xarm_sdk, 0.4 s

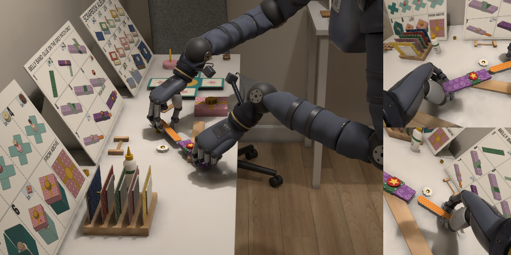R 545 -111 31, 3 1 -100, 87 49 3, 16, tips 15 31 124, 23 62 125, 7 61 125, -10 42 56, -22 42 51. L 426 83 28, 19 -38 -90, -84 -53 5, 16, tips 14 -26 124, 15 -68 125, 6 -45 63, -10 -43 56, -22 -42 51. Camera 341 1471 740, 8 -91 -41, -100 -7 -3
right.set_servo_cartesian([544.7, -110.9, 31.5, 178.3, 0.1, 119.5])
right.set_gripper_position(138)
right.move_thumb(15.4, 31.0, 124.0)
right.move_index(23.4, 61.9, 125.2)
right.move_middle(6.7, 61.3, 125.0)
right.move_ring(-10.4, 42.2, 56.2)
right.move_little(-21.9, 41.8, 51.0)
left.set_servo_cartesian([426.3, 83.2, 28.4, 177.0, -25.3, -56.4])
left.set_gripper_position(141)
left.move_thumb(14.4, -25.9, 124.3)
left.move_index(14.9, -68.5, 125.1)
left.move_middle(6.4, -45.3, 62.8)
left.move_ring(-9.7, -42.5, 56.1)
left.move_little(-22.0, -41.8, 51.3)

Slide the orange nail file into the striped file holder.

right.set_servo_cartesian([540.2, -110.8, 26.8, 178.3, 0.1, 121.0])
right.set_gripper_position(8)
right.move_thumb(15.5, 38.5, 121.9)
right.move_index(22.9, 58.2, 124.2)
right.move_middle(6.4, 56.8, 123.3)
right.move_ring(-10.6, 42.4, 56.0)
right.move_little(-21.5, 41.8, 50.9)
left.set_gripper_position(9)
left.move_thumb(14.6, -34.0, 122.8)
left.move_index(16.0, -60.2, 123.3)
left.move_middle(6.4, -44.5, 62.4)
left.move_ring(-9.8, -42.7, 55.9)
left.move_little(-21.4, -40.9, 52.0)
